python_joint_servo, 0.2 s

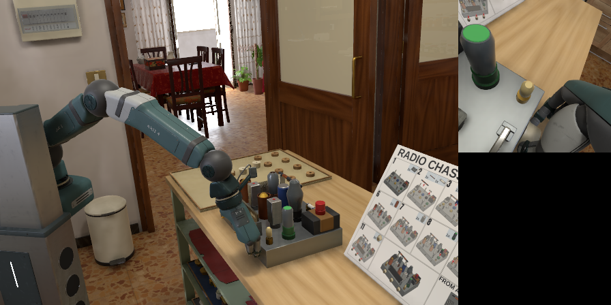R joints 104 53 69 41 48, -66 -663 853, 47 3 -88, -74 -54 -41, 12, tips 13 29 124, 15 66 125, 7 45 63. Torso joints 575. Base. Camera -972 -884 1422, 91 26 -32, 25 -97 -8
arm.servo_j([1.810, 0.920, 1.203, 0.707, 0.831])
arm.gripper.move(0.012)
arm.move_thumb(0.013, 0.029, 0.124)
arm.move_index(0.015, 0.066, 0.125)
arm.move_middle(0.007, 0.045, 0.063)
torso.move(0.575)
base.move(0.000, 0.000, 0.000)

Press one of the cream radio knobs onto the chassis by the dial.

arm.servo_j([1.804, 0.928, 1.190, 0.704, 0.829])
arm.gripper.move(0.000)
arm.move_thumb(0.018, 0.046, 0.119)
arm.move_index(0.018, 0.048, 0.120)
